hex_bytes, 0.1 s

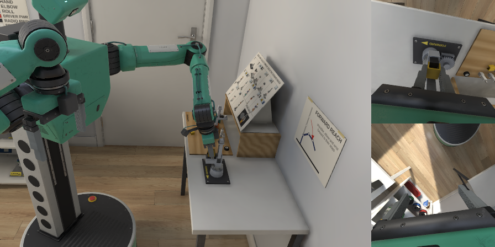R -241 379 515, 1 100 -1, 39 0 92, 110. L 160 770 1012, 26 96 9, -5 -8 100, 26. Base. Camera 903, 3 53 85, 100 -6 0

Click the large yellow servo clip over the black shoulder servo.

8018047FF80080080000080480380A8427FD7F4FFF800800800
